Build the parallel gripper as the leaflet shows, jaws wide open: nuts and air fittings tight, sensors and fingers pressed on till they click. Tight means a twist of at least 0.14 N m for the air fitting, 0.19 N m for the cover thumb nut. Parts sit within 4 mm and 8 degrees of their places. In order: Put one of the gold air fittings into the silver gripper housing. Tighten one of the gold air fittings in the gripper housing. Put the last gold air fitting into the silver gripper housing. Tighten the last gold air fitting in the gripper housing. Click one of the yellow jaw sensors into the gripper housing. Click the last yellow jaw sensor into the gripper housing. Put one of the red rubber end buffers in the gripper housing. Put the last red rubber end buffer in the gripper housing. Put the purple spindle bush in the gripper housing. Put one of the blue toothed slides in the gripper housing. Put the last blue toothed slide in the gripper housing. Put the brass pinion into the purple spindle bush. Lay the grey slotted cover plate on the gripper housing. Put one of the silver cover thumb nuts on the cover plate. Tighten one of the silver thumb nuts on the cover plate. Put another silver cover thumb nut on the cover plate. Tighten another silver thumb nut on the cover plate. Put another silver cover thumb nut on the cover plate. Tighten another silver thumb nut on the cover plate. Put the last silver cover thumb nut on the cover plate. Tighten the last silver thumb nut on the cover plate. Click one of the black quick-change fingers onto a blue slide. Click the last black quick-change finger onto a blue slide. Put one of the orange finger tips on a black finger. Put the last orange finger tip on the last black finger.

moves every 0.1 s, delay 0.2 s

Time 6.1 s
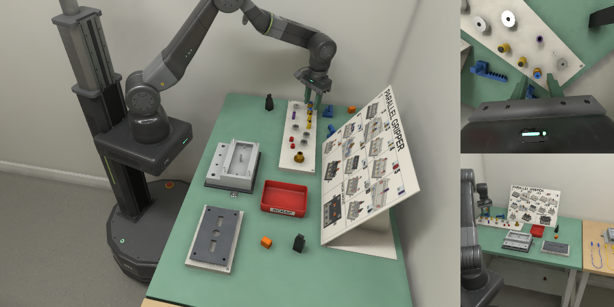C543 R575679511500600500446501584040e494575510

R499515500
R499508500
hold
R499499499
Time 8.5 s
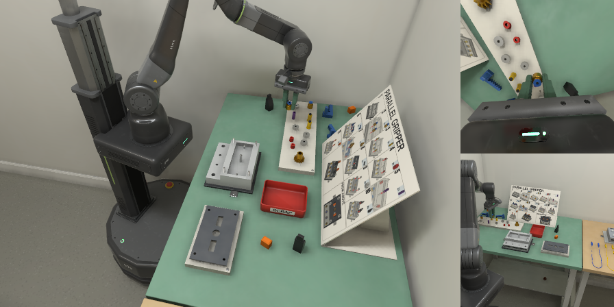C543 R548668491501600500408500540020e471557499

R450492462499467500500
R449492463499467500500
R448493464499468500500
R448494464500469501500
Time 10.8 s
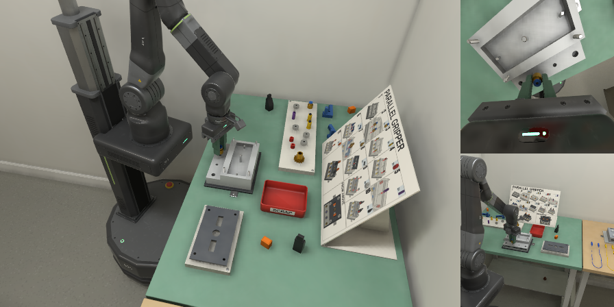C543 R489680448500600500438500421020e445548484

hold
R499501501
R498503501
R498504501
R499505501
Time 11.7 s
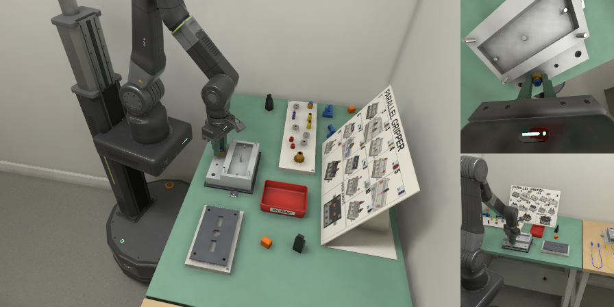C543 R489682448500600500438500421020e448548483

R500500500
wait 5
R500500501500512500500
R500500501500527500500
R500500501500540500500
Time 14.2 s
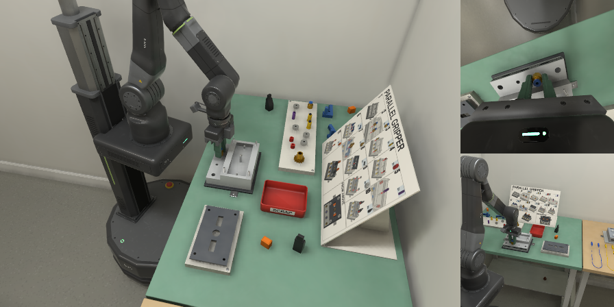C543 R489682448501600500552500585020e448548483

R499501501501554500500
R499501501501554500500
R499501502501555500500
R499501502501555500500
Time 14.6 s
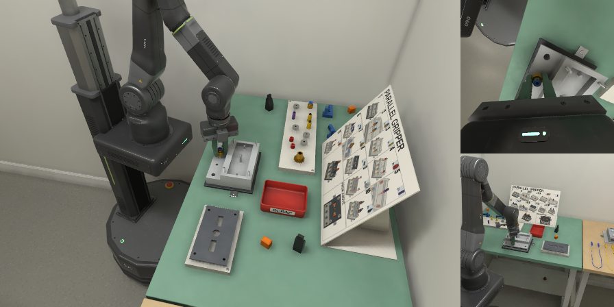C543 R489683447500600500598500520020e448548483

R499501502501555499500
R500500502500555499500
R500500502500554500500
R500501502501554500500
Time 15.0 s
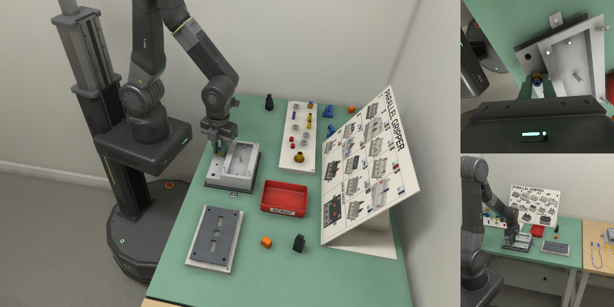C543 R489683447500600500581500441020e448548483

R500501502500553500500
R500501501500545500500
R500501501500533500514
R500501501500518500507
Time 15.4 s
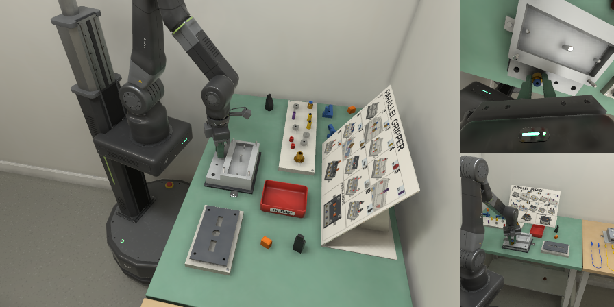C543 R489683448500600500513500401020e448548483

hold
hold
hold
hold
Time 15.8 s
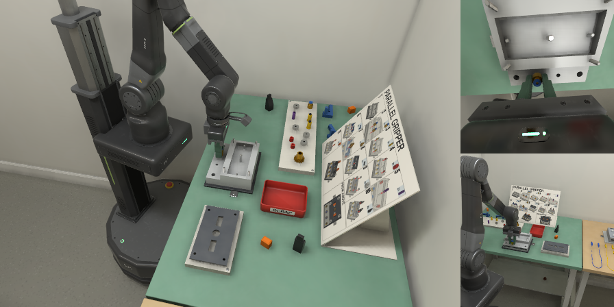C543 R489683448500600500482500402020e448548483

hold
hold
R499500500500498500500
R499500501500487500500
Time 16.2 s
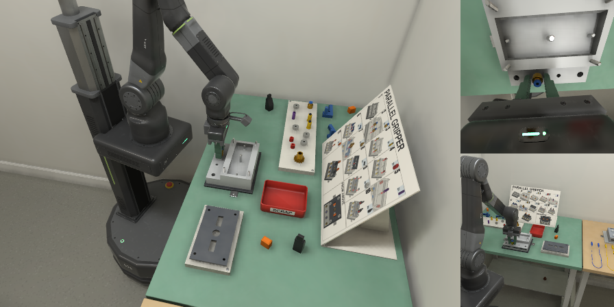C543 R489683448500600500482500402027e448549483

R500500501500474500500
R500499500500459499500
R500499500500449500500
R500499500500445500500
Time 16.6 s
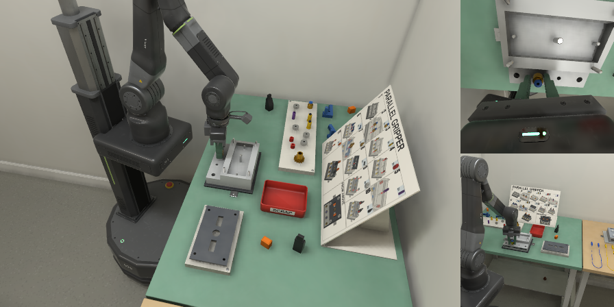C543 R489683448500600500501500400027e449549483

R501499500501444500500
R500499500500444500500
R499500501500443500500
R499500501500443500500
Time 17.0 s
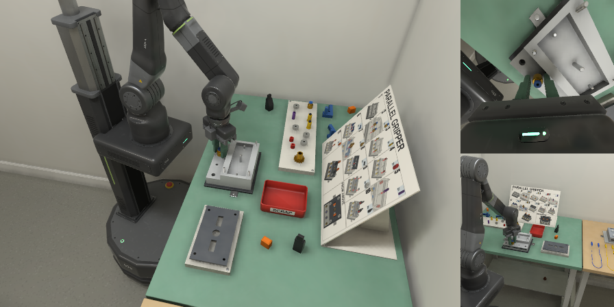C543 R489683448500600500573500431027e448548483

R500500499500444500500
R500500499500444500500
R499500500500444500500
R499500501500444500500
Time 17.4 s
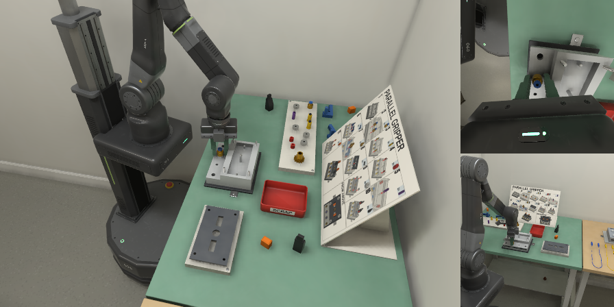C543 R489683448500600500600500510027e448548483

R500499500500443500500
R500499500500443500500
R499500500500444499500
R499500500500444499500
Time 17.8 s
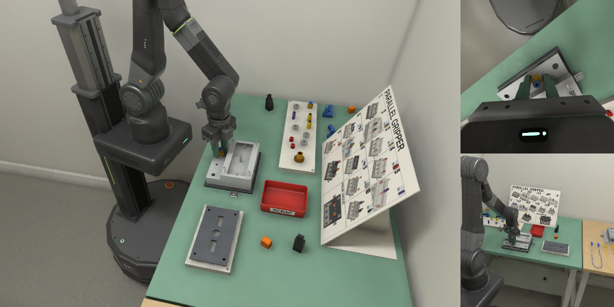C543 R489683448500600500558500581027e448549483

R499500500500444500500
R500499500499444500500
R500499501499443500500
R499499501500443500500
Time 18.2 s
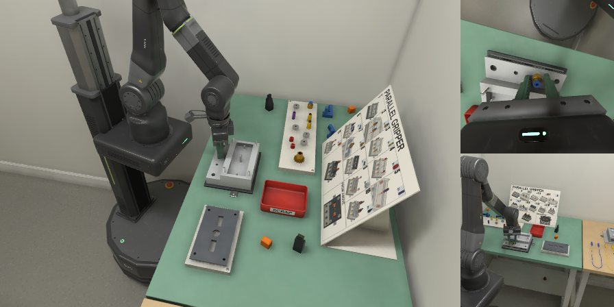C543 R489683448500600501478499598027e448548482

R499500500500445500500
R500500500500455500500
R500500500500466500473
R500500500500481500500
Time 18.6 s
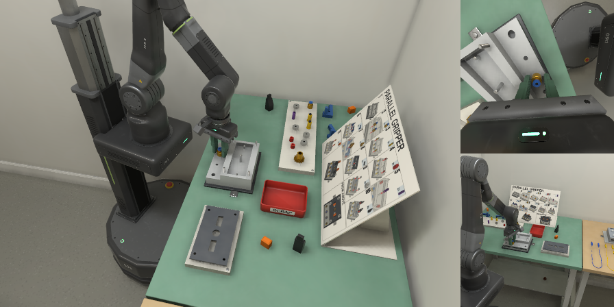C543 R489683448500600500412500548027e448548483

hold
hold
hold
hold
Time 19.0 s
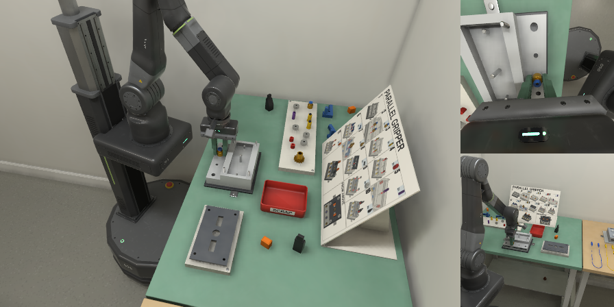C543 R489683448500600500402500518020e449549482

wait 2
R499500501500513499500
R499499500500528500500
R499499500500541500500
R499499500500551500500
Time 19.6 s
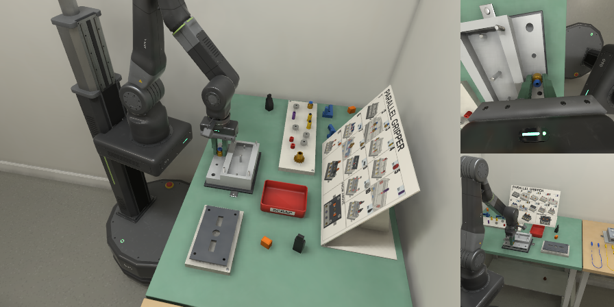C543 R489683448500600500405500531020e448548483

R499499500500555500500
R499499501500556500500
R499499501500557500500
R499499501500557500500
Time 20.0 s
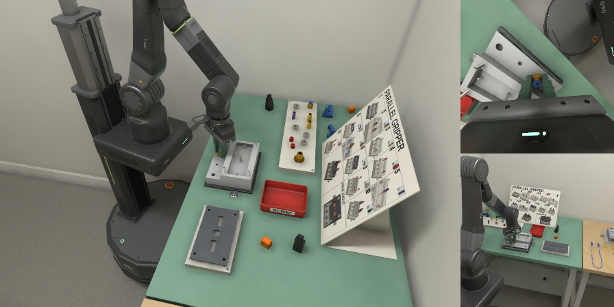C543 R489683448500600500452500588020e448548483

R499499501501556500500
R499499501501556500500
R499499501500557500500
R499499501501557500500
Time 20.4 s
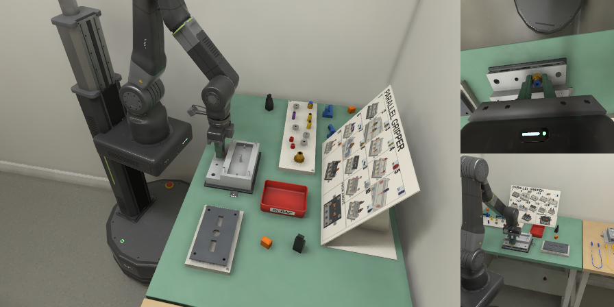C543 R489683448501600500535500594020e448548483

R499499501501556500500
R499499501501556500500
R499499502501557500500
R499499502501557500500
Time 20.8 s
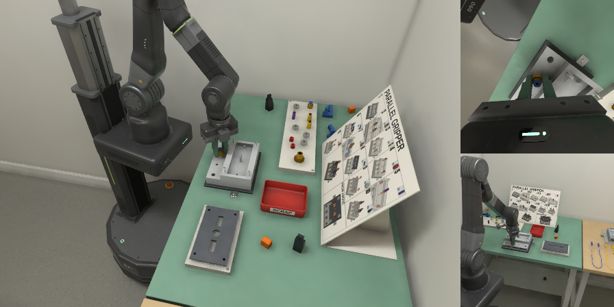C543 R489683448500600500593500536020e448549483

R499499502501557500500
R499500502501557500500
R500500501501556500500
R500499501501556500500
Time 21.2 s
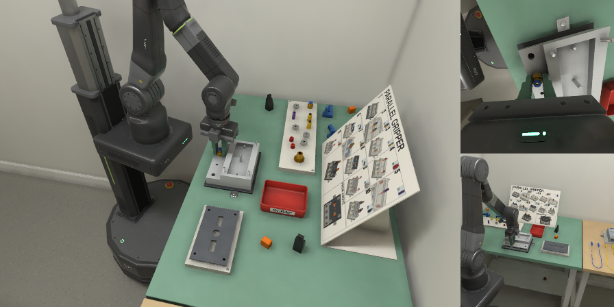C543 R489683448500600500588500453020e448549483

R500499501501557500500
R499499502500555500500
R500499502500546500500
R500499501501534500515
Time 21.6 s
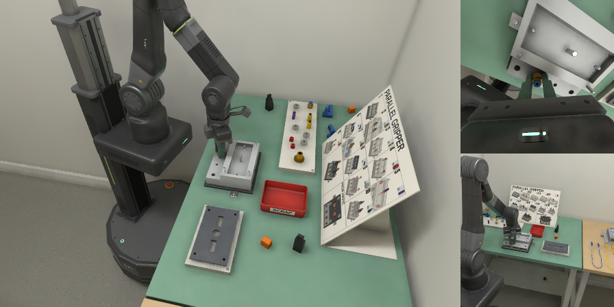C543 R489683448500600500523500403020e449549482

R500499501500519499507
hold
R500499501501501500500
hold
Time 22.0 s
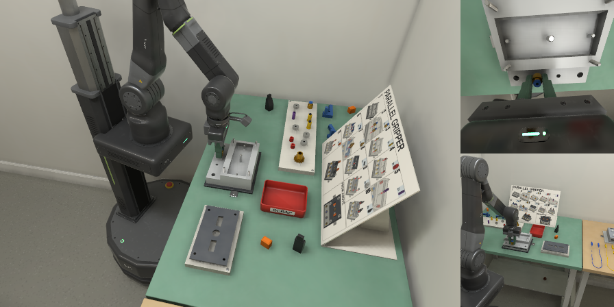C543 R489683448500600500481500402020e448549483

hold
R499500500500497500500
R499500500500487500500
R500500500500474500500
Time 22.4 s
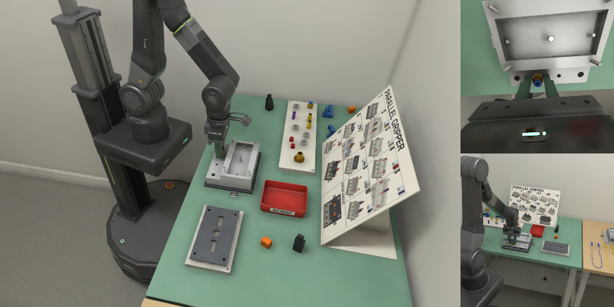C543 R489683448500600501481501402027e448549482

R500500500500459499500
R500500501500449499500
R499499501499445500500
R499499500499444500500
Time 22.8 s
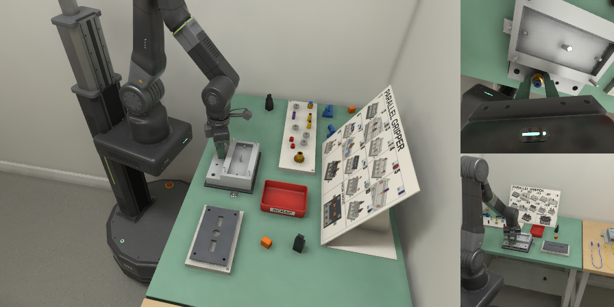C543 R489683448500600501528501404027e449549482

R499500500500443500500
R500500500500443500500
R500500500500444500500
R499499500500444500500
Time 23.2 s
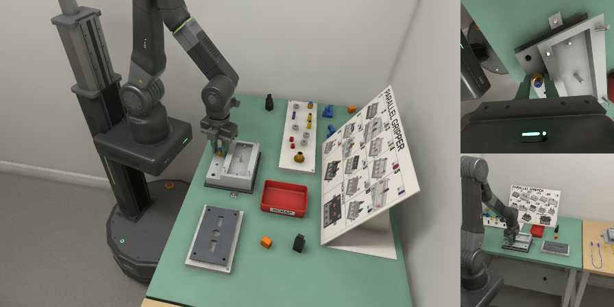C543 R489683448500600500591500458027e448548483

R499499500500444500500
R499499501500444500500
R500500501500444500500
R500500500500443500500
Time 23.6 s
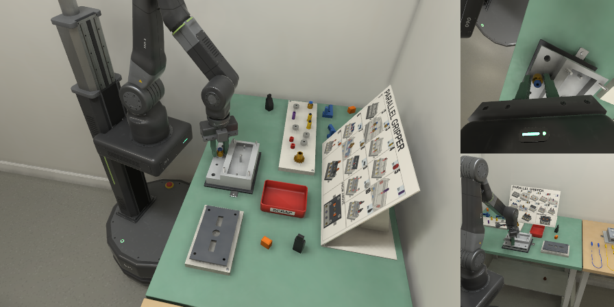C543 R489683448500600500592500540027e448548483

R500500500500443500500
R500500500500444500500
R500500500500444500500
R500500500500444500500
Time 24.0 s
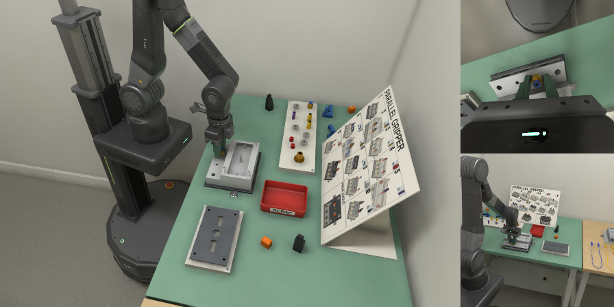C543 R489683448500600500531500595027e448548483

R499499500500444499500
R499499500500443499500
R499500500499443500500
R500500500499445500500
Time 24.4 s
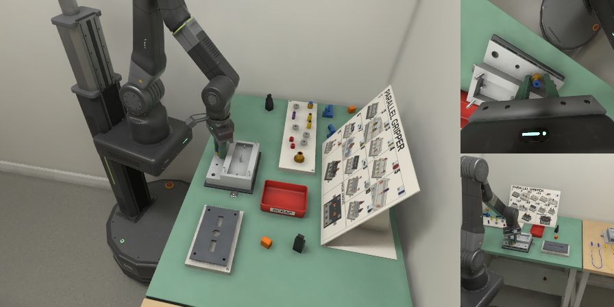C543 R489683448501600501449500586027e448549482

R500500500500455500500
R500499500500466500473
R499499500500481500500
hold
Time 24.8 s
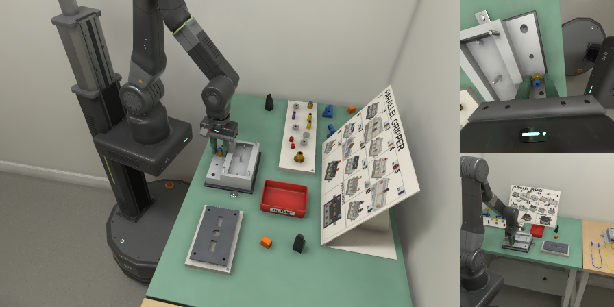C543 R489683448500600500404500529027e449549482

hold
R500500501
hold
hold
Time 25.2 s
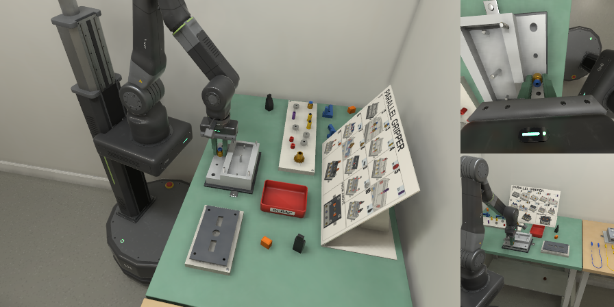C543 R489683448500600500402500519020e448549483

hold
R499500501500513500500
R499500501500528500500
R499500501500541500500
R499500501500551500500
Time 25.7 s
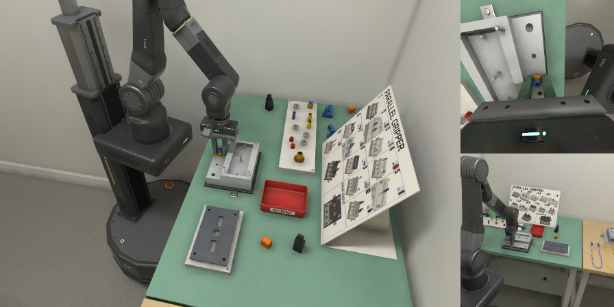C543 R489683448500600500405500532020e448548483

R499501501500556500500
R499501501500557500500
R499501501500557500500
R499501501501557500500
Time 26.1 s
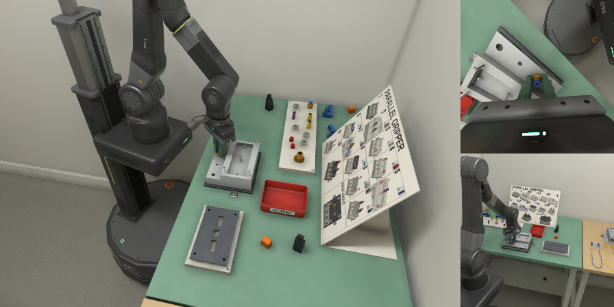C543 R489683448500600500452500588020e448548483

R499500501501558500500
R499500501500558500500
R499500501501557500500
R499500501501556500500
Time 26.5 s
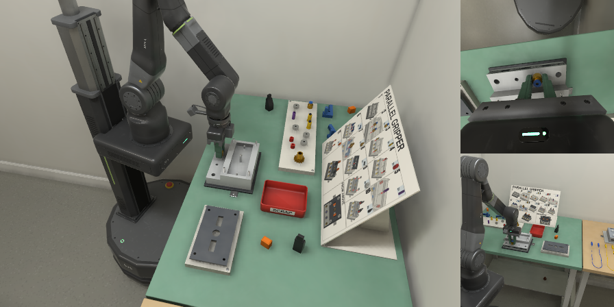C543 R489683448501600500535500594020e448548483

R499500501501556500500
R499500502501557500500
R499500502501557500500
R499501502501556500500
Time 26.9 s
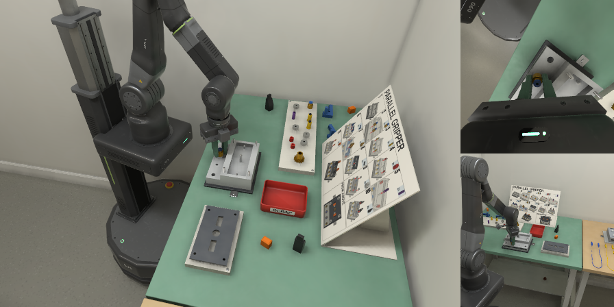C543 R489683448500600500594500535020e448548483

R499501502501556500500
R500500502501557500500
R500501502501557500500
R500501502501557500500
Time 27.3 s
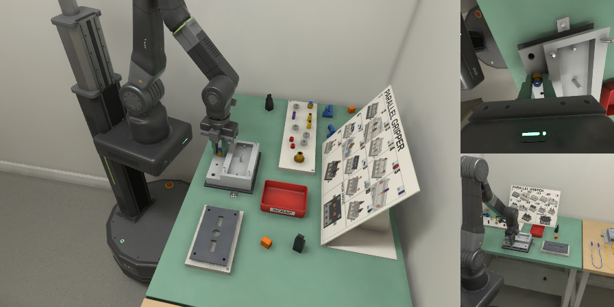C543 R489683448500600500588500453020e448549483

R500501502501557500500
R500501502501555500500
R500501501501546500500
R499501501500534499514
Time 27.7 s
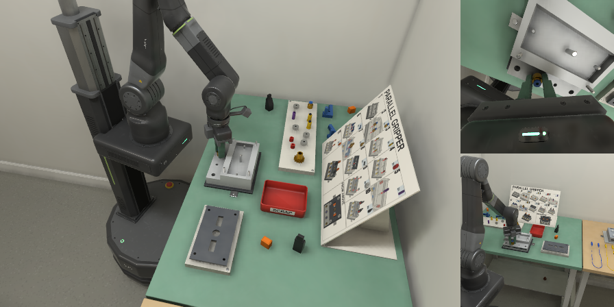C543 R489683448500600500523500403020e449549483

R499501501500519499507
R500501501501506500500
hold
R500500500500498500500
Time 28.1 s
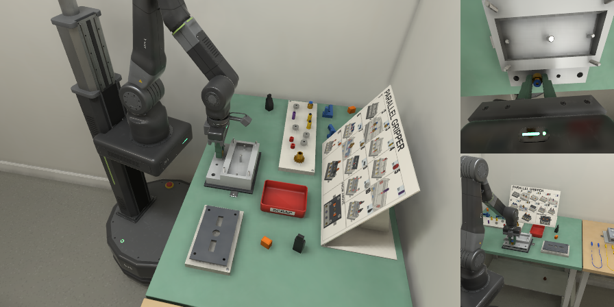C543 R489683448500600500481500402025e448548483

R499499500500487500500
R499499501500473500500
R500499500500459499500
R500500500500449499500
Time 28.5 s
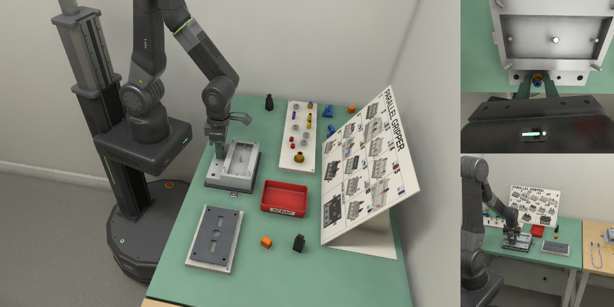C543 R489683448500600500495500400027e449549482

R499500500500445500500
R499500500500444500500
R500500500500444500500
R500500500500444500500
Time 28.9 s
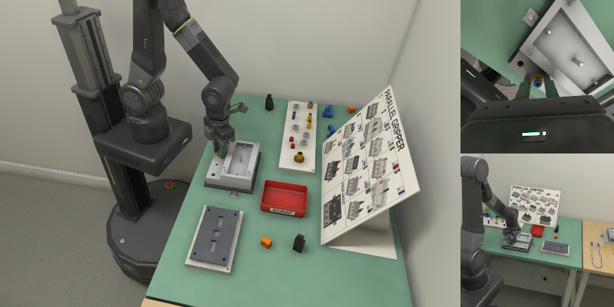C543 R489683448500600500565500424027e449549482

R499499501500443500500
R499499501500443500500
R500500500500444500500
R500500500500444500500
